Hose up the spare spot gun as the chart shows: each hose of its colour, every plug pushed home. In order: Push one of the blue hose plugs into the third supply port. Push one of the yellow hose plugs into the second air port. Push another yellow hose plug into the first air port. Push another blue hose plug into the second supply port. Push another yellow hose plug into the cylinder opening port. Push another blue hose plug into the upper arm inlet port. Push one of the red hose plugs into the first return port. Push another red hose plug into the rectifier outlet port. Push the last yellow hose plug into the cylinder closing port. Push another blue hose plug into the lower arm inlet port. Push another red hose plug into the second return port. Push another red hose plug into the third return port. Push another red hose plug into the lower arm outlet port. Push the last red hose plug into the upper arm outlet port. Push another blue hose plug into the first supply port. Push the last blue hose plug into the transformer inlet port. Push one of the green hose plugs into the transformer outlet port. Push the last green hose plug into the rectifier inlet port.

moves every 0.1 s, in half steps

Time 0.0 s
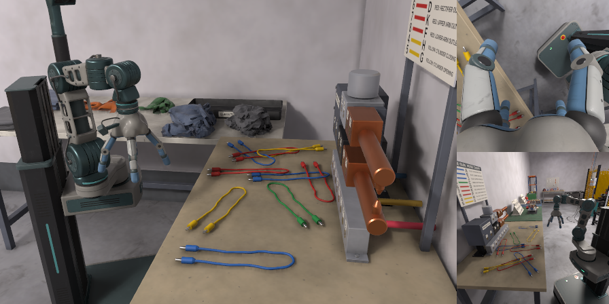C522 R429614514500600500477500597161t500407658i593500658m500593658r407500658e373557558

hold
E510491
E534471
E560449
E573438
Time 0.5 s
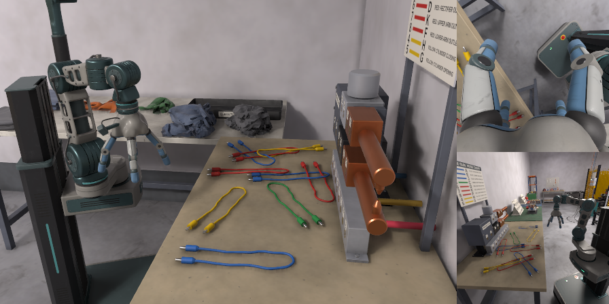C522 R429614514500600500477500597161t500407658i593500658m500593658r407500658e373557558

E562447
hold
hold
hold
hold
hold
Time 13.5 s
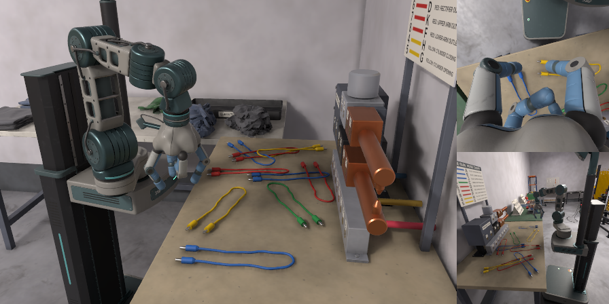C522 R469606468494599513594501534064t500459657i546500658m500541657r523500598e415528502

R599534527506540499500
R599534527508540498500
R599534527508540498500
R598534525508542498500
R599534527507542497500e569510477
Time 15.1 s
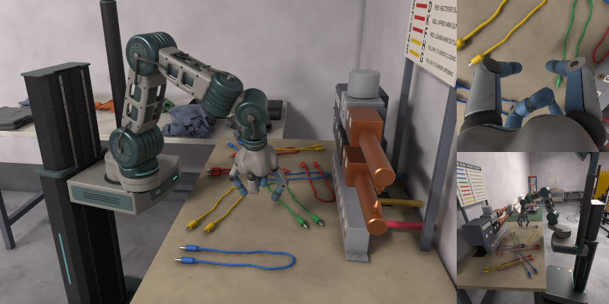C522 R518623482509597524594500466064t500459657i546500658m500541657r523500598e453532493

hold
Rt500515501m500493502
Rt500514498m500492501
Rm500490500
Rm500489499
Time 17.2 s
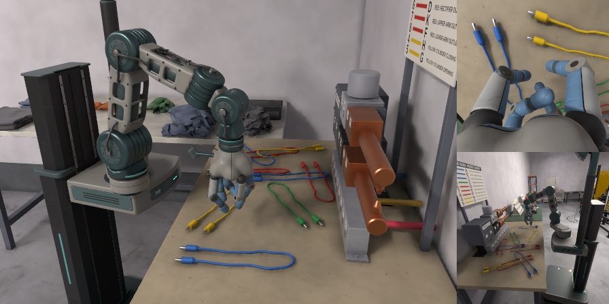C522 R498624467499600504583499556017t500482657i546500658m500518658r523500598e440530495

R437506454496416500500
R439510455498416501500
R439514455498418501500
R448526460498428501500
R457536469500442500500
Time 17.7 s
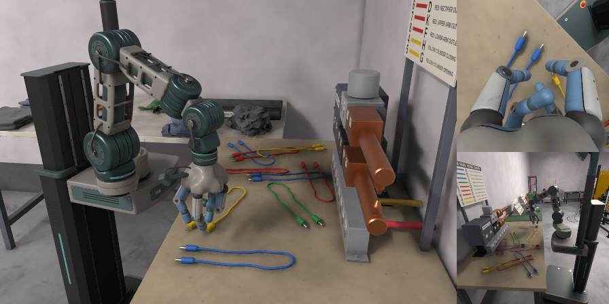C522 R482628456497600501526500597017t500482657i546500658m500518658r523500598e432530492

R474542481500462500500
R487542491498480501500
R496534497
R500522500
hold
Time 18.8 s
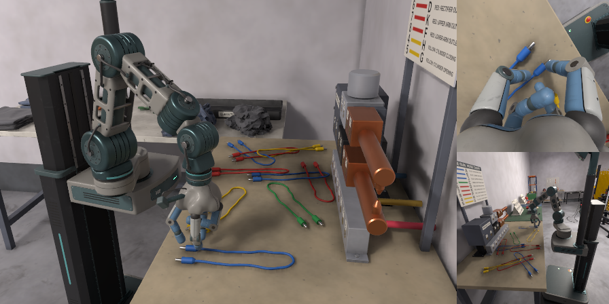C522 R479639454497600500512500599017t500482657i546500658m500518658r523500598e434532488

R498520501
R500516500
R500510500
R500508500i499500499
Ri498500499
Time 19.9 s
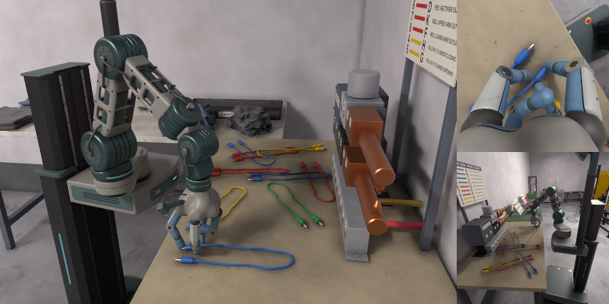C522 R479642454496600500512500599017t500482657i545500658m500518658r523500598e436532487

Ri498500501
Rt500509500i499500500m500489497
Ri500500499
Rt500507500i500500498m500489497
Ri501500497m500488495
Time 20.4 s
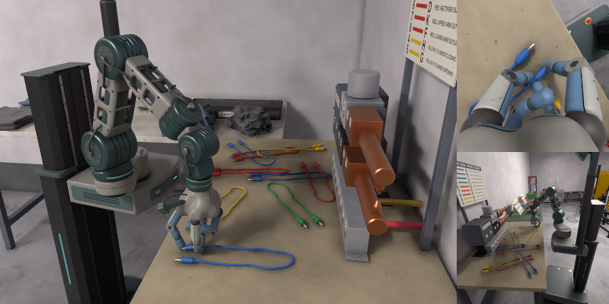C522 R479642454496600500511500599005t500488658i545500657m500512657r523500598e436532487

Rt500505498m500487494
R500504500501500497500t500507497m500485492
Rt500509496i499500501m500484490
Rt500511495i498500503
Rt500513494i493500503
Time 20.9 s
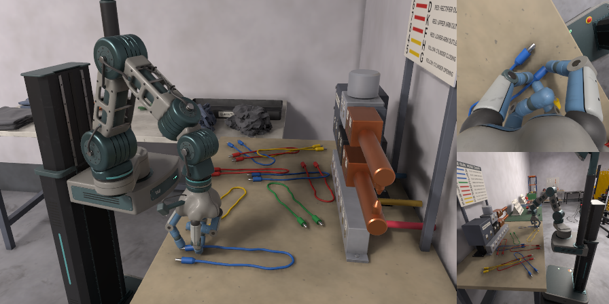C522 R479642454496600501512500599003t500489659i546500657m500511657r523500598e436532487

hold
hold
Rt500503498i500500499m500486493
Rt500504497i501500498m500484491
R500508500500500500500t500505496i502500497m500484490
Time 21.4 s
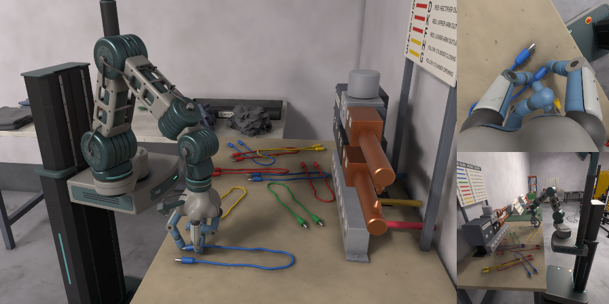C522 R479642453496600501512500599004t500488659i545500657m500511657r523500598e436532487

R501506502501500506500t500507494i501500497m500484490
R503504501501500517500t500510494i500500499m500484490
R505500497503500534500t500513494i499500501m500484490
R507498497505500548500
R510500498506500557500
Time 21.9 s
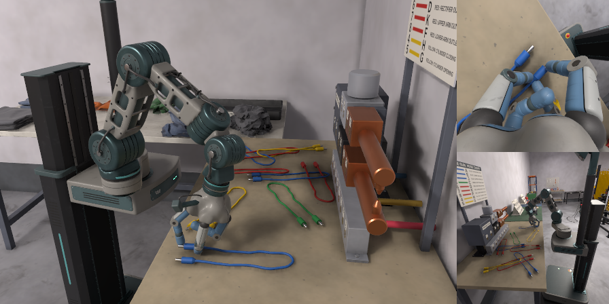C522 R479643453469595504511500599003t500488658i546500656m500510656r523500598e449536484

R511500499506500555500
R508500503504500542500t500503500i500500501m500491496
R504502505503500530500t500505499m500486493
R502502504t500507498m500485492
R501500502499500507500t500509496m500484490
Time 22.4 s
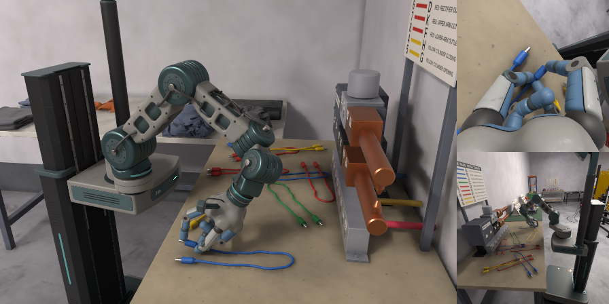C522 R480642453444583507512499599003t500489659i546500657m500511657r523500598e472548483

Rt500510495
R500500500t500512493
hold
Rt500503497i492500502m500486492
Rt500504497m500484490
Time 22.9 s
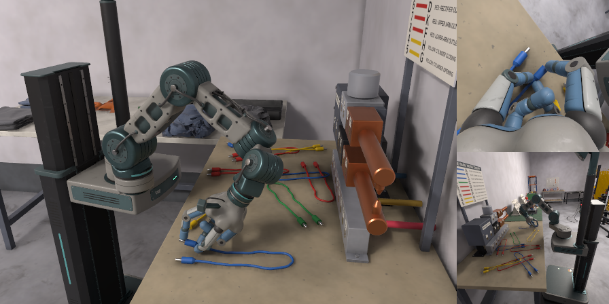C522 R480642453443582507512500599004t500488658i544500658m500510657r523500598e473548483

Rt500506496i492500502
Rt500509495i492500501m500484490
Rt500512495i491500501
Rt500514494i489500500m500484490
hold
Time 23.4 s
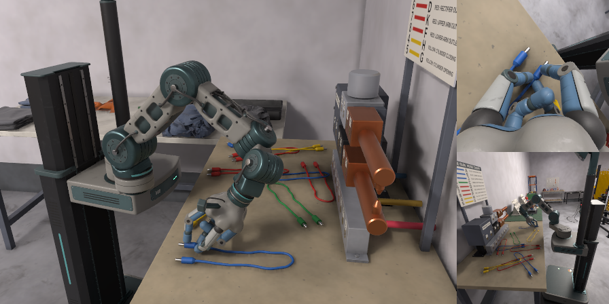C522 R480642453443582507512500599003t500489658i532500660m500511657r523500598e473548483

hold
hold
hold
hold
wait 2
Re509490505
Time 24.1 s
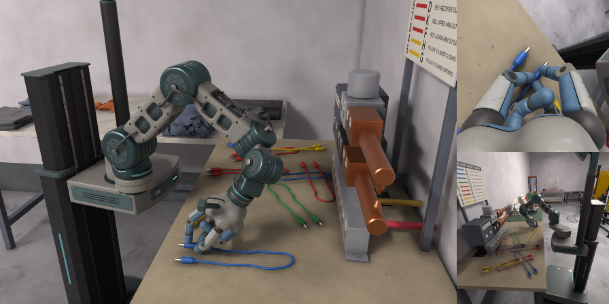C522 R480642453443582507512500599003t500489658i530500660m500511657r523500598e473548483

Re515486508
Re516488510
R500494500
R500484500
R501472502500502500500
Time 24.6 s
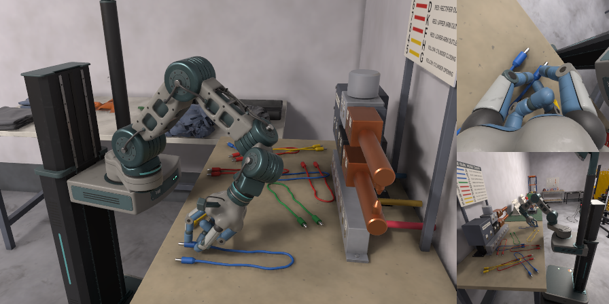C522 R480641453443582507512500599003t500489658i530500660m500511657r523500598e476546485

R504458505499506498500
R512454512499520498500
R518458520498534496500
R527468529499550494500
R532474536498562492500
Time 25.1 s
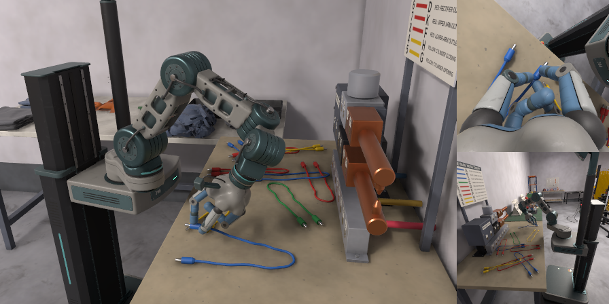C522 R484630458450584519535500594003t500489658i530500660m500511657r523500598e473542486

R531476538497566495500
R532478540497564495500e485472525
R535480541497564493500e490480531
R533482542495564494500e495490536
R535486548495566494500e496496535
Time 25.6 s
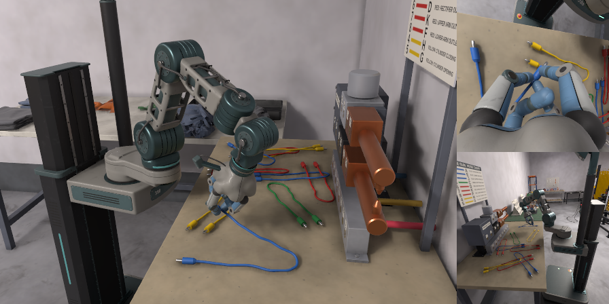C522 R494625469471588538581501559003t500489658i530500660m500511657r523500598e469537492

R541492556496568495500e495500531
R543496559496570495500
R547500564496572497500
R551500567498572496500
R554500568499572498500
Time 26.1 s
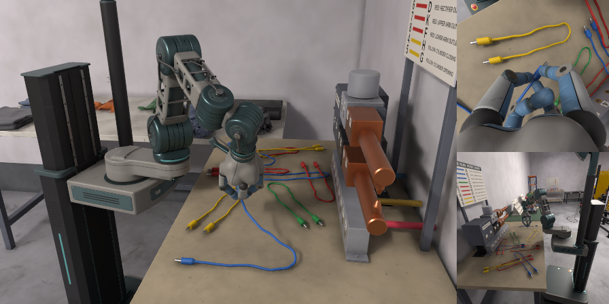C522 R505624483497590542600501506003t500489658i530500660m500511657r523500598e467534504

R554500570499572498500
R555500571502572499500
R556500573504572498500
R556500573506570495500
R556500573510568489500
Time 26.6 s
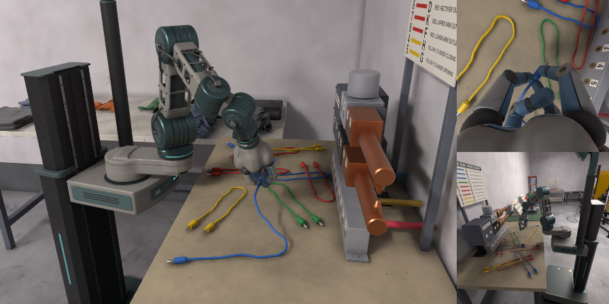C522 R521624501524590536583500444003t500489658i530500660m500511657r523500598e464530523

R554500574513568485500
R554502574514568482500
R558506577512568479500e486496593
R559508579509566476500e488500603
R558512581506566475500e486502602
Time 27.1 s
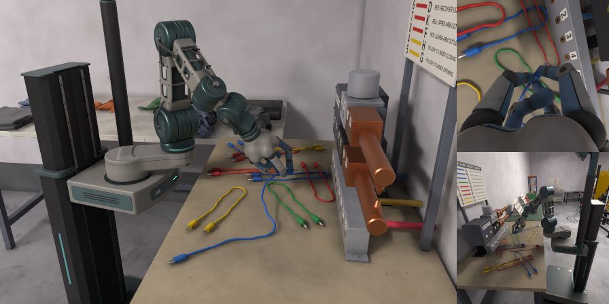C522 R538625522558580518529500404003t500489658i530500660m500511657r523500598e461528545

R557516575504564476500e489504591
R556520564501556479500e501510572
R555524552499544483500e516514554
R554526530497528488500
R550528512497514493500
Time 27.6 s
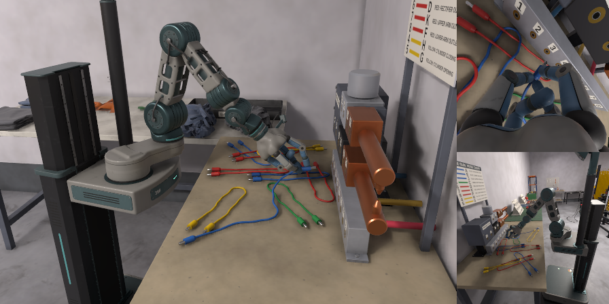C522 R554630536572569490486501401003t500489658i529500660m500511656r523500598e464531561

R547530500
R540528497
R527520496
R516512497
R508504498
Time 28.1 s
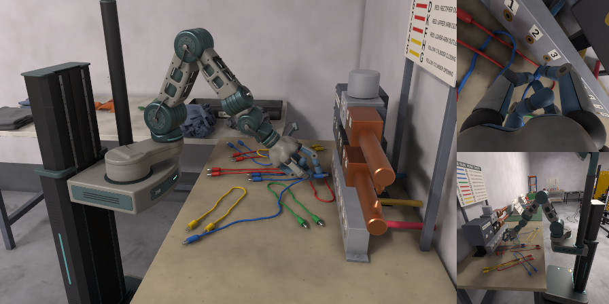C522 R563636535572568488484500401003t500489658i529500660m500511656r523500598e473536558

hold
hold
Rt500502499i497500497m500492496
Rt500503498i493500496m500486493
Rt500505497i492500496
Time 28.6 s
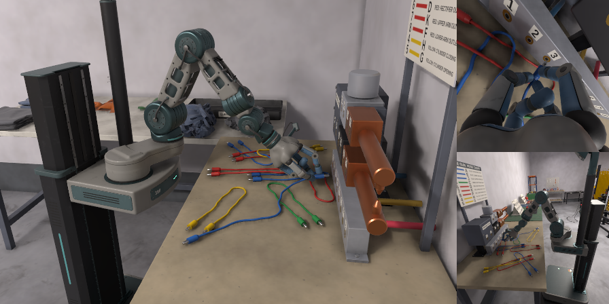C522 R563637535572568488484500401003t500488659i527500658m500510656r523500598e474536558

Rt500507495i490500495m500485491
Rt500510494i491500496m500484490
Rt500513493m500484490
Rt500516492i497500500m500484490
hold
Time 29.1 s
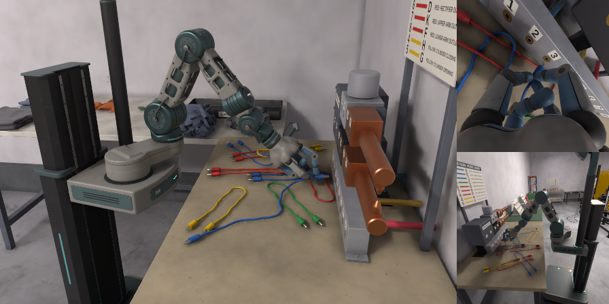C522 R563637535572568488484500401003t500487658i519500655m500509656r523500598e474536558

hold
hold
R506498499500502504500
R514496498502502510500
R518494496503500512500
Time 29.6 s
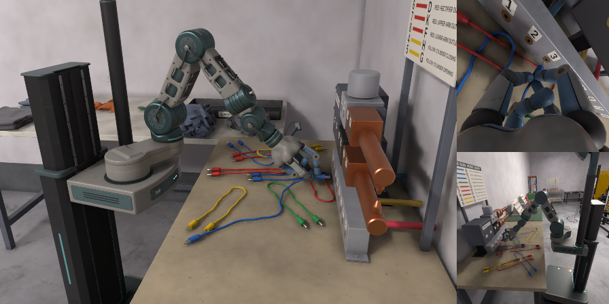C522 R564636535571570488483500401003t500488658i519500656m500509656r523500598e474536558

R517496494502500510500
R509496496501500506500
hold
R500498500
hold
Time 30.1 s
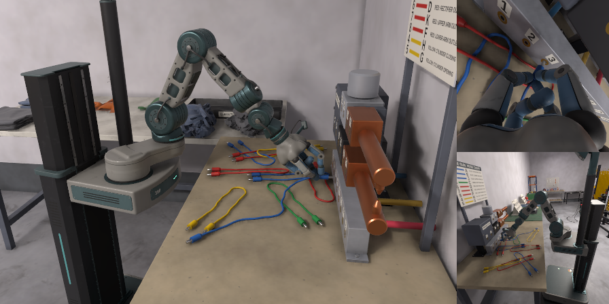C522 R566636534566574489483500401003t500488658i519500656m500509656r523500598e475536558

hold
R503504496
R506508493
R507510492
R506510493
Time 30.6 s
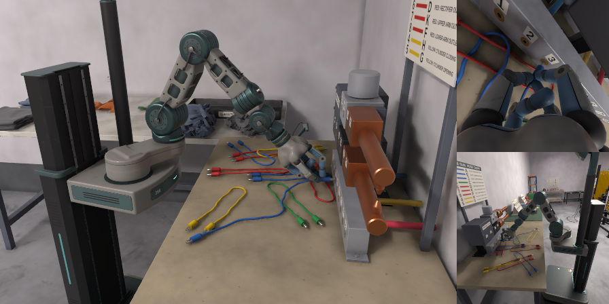C522 R567637533566574489483500401003t500488658i519500656m500509656r523500598e477537557

R506508495
R505504497
R505500497
R506500499t500505498i509500503m500489494
Rt500507497i514500504m500485491
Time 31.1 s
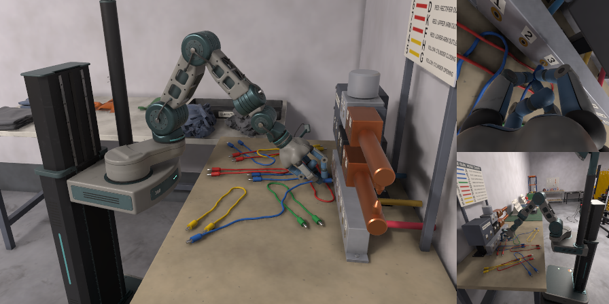C522 R569638533566574489483500401003t500488659i522500657m500509656r523500598e479538556

Rt500510496i518500505m500484490
Rt500513495i508500502
Rt500515493i497500499
Rt500516492i491500498
R505498497
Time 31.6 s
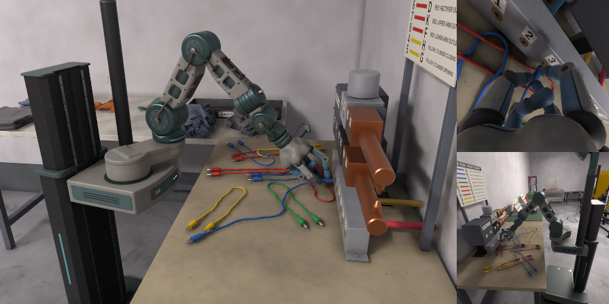C522 R569638533566574489483500401003t500489659i530500659m500511657r523500598e479538556

R510498498
R516498497
R522498496
R529496495t500502498i499500499m500490495
R529496495t500503497m500485492
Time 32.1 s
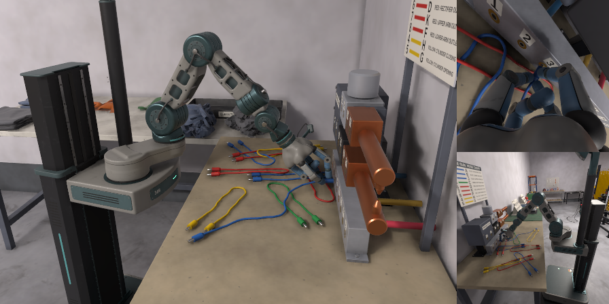C522 R571638533565575489483500401003t500488659i525500658m500511656r523500598e480538556

R535496495t500504496
R535498495t500507495m500485491
R532496494t500510494i499500500m500485491
Rt500514494m500485491
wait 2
R520500495
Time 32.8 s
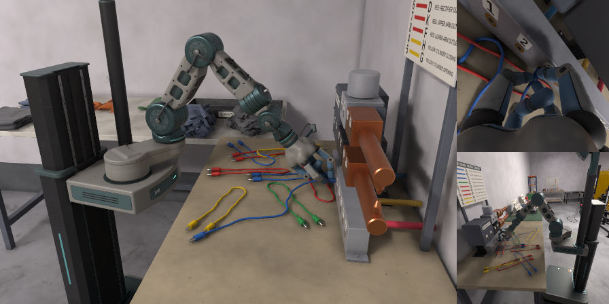C522 R573638533565575489484500401003t500488658i524500657m500509655r523500598e482539555

R515500495
R507500497
R499500498
R495500498
R492500497t500505499m500488495
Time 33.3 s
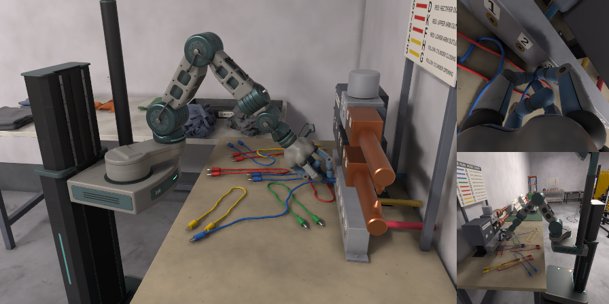C522 R572638533566574489484500401003t500488658i524500657m500510656r523500598e481538556

Rt500507498
R495500498t500510497
Rt500512494m500485492
Rt500515492m500489494
Rt500516489m500492495
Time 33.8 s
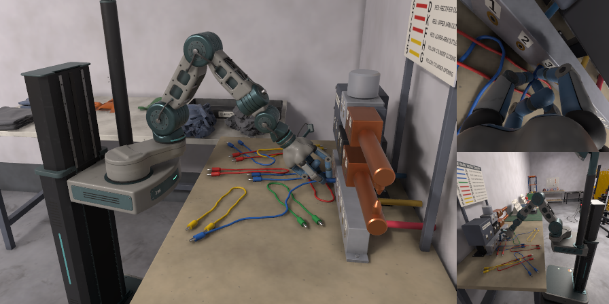C522 R571638533567574489484500401003t500488659i524500657m500510657r523500598e480538556

Rt500489498i505500500m500508500
hold
Rt500489498m500508500
Rt500490501m500509501
Rt500497501m500506501
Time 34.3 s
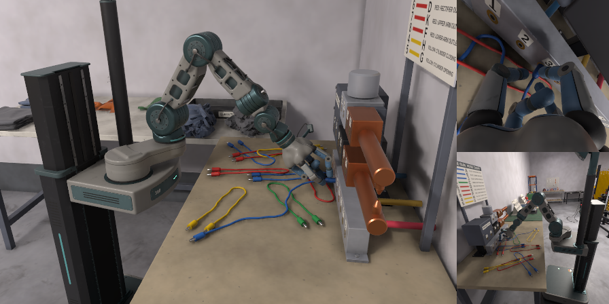C522 R571638532566574489483500401025t500475657i529500657m500519657r523500598e480538556

Rt500500501
Rt500503500
hold
Rt500502500
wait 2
R494492501
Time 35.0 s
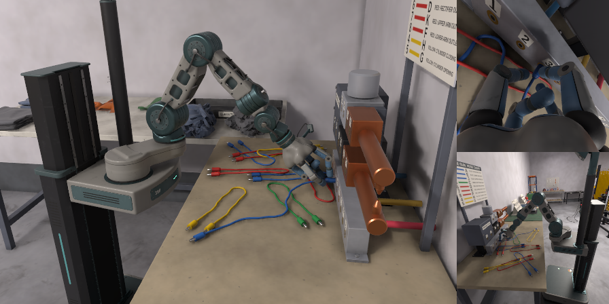C522 R571638532566574489483500401025t500478658i529500657m500522658r523500598e480538556

R484482503
R470468503500502500500
R461456501500506504500
R457452483502516508500
R459456459504530514500
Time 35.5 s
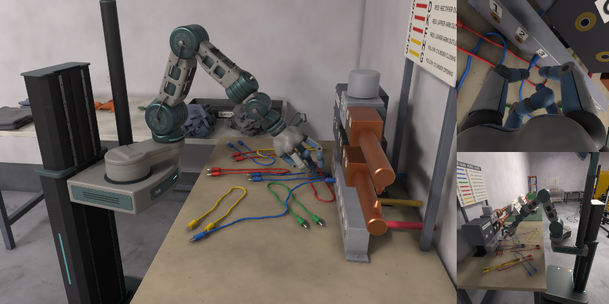C522 R563629532564575486478500402025t500478658i529500657m500522658r523500598e470533560

R463468429507550519500
R469478406507564521500
R473488394508572516500
R472498387506576508500
R470506388502578504500
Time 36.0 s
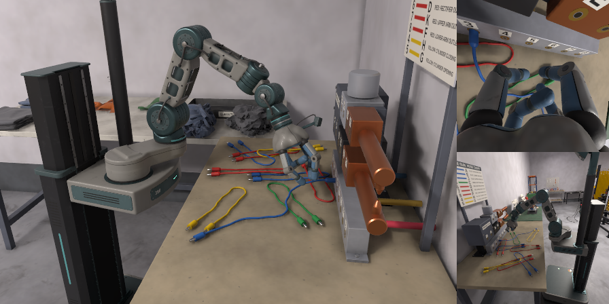C522 R553624507538585463429501429025t500478658i529500657m500522658r523500598e472533558

R473516394499574503500
R477528409498562501500
R481542427498548501500
R487548453498532501500
R495546476500516500500
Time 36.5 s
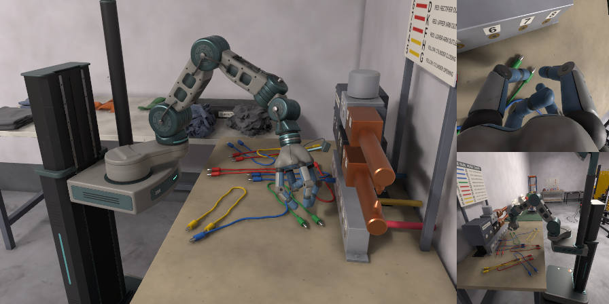C522 R547634485513585449404500474025t500478658i529500657m500522658r523500598e486541550

R498534492499506498500
R499522498
R500512500
hold
hold
hold
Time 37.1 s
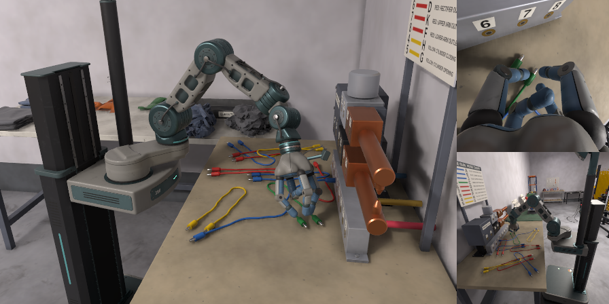C522 R547638484513585449403500475025t500478658i529500657m500522658r523500598e488543548

R510498502501498502500
R520500506501494502500e507514506
R535500508500490500500e512514503
R543498511498488501500
R541498507500490500500
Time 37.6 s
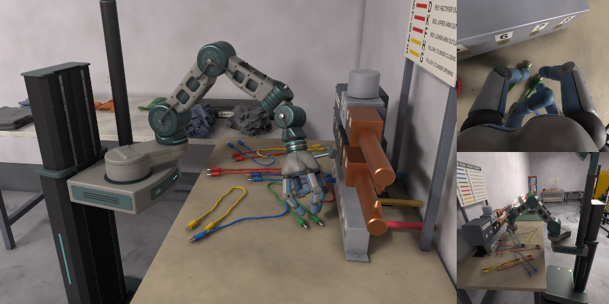C522 R553638486516585449405499469025t500478658i529500657m500522658r523500598e491545549

R529502506500492500500
R513500505
R505498502499498498500
hold
hold
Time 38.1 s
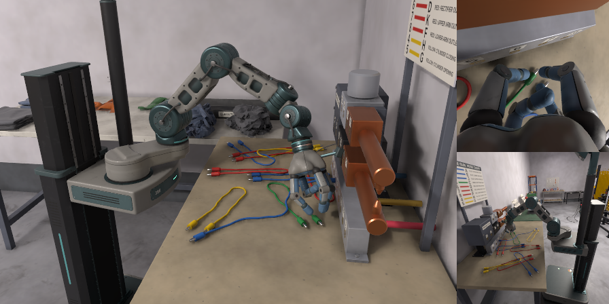C522 R558638487518585450406499465025t500478658i529500657m500522658r523500598e493546549

R498500501496502497500
R498502501492504497500
R497502504484506494500
R498504505480508494500
R497504504481506493500
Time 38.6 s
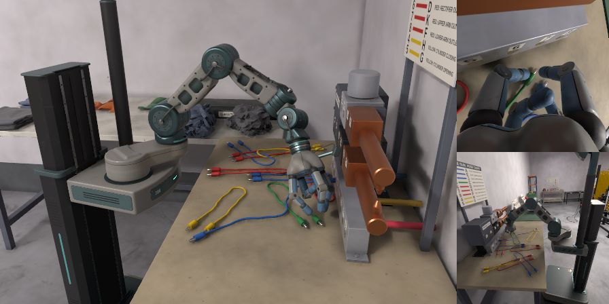C522 R557638487519579441405500470025t500478658i529500657m500522658r523500598e494547552

R499502503487504495500
hold
hold
hold
R501504497
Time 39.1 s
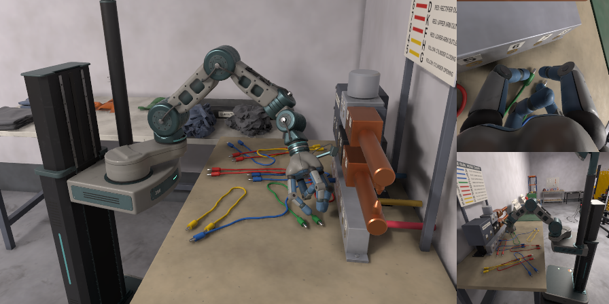C522 R557638488519575436404500471025t500478658i529500657m500522658r523500598e494549554

R503510496498502501500
R504516494
R503520492
R500520491499500498500
R499518494
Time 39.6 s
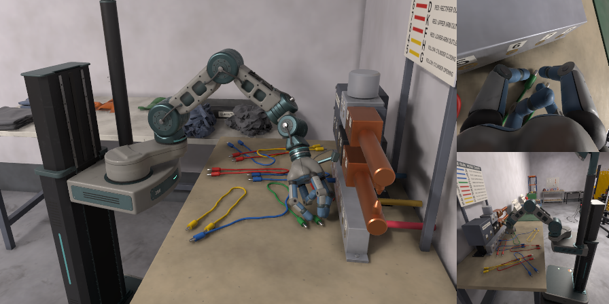C522 R558642486519574435404500472025t500478658i529500657m500522658r523500598e497551553

R500514496
R501508497
hold
Rt500499500
Rm500501500
Rt500498500
hold
Rt500511501m500492500
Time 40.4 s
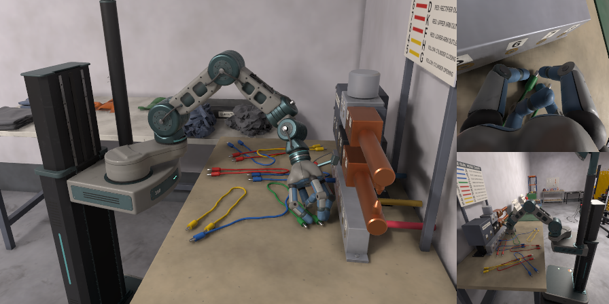C522 R558644485519574435404500472026t500478657i529500657m500522657r523500598e498552553

hold
R499504498t500510501m500493500
hold
Rt500502500m500496499
R496506497
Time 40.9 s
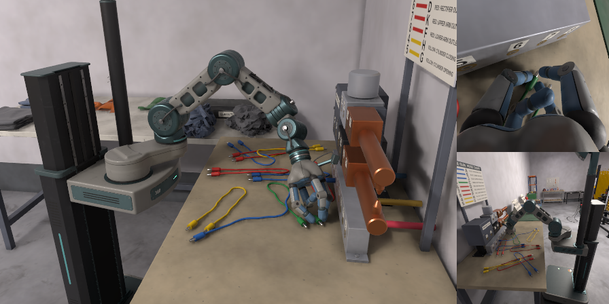C522 R558644486520574435404501472012t500486660i529500657m500517658r523500598e498552553

Rm500495499
hold
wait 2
R496506491
R492504484501502502500
R488502470501504502500
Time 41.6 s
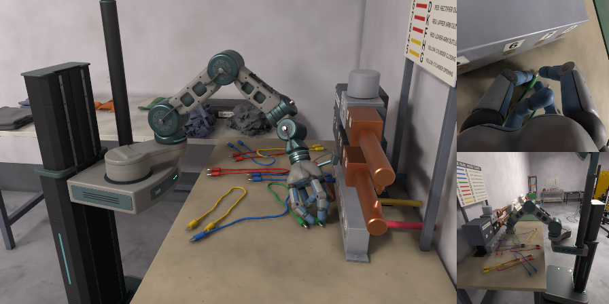C522 R557644484519574435404501473012t500485660i529500657m500516659r523500598e497552552

R486500460501506502500
R486498456501506502500
R486496456501504502500
R485494454503506501500
R483494450504506500500
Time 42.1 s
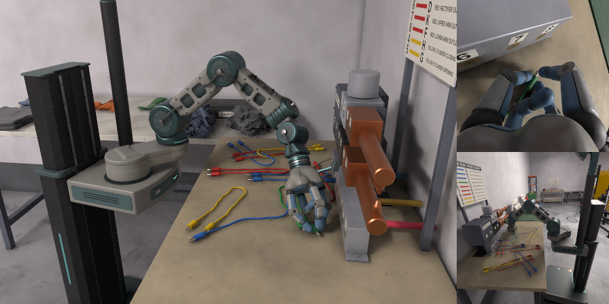C522 R553643472515575435403500478012t500485660i529500657m500516659r523500598e497552545

R481494445507506501500
R481496440510506502500t500502499
R480498439514508502500
R481498436517508503500
R481496436516508501500
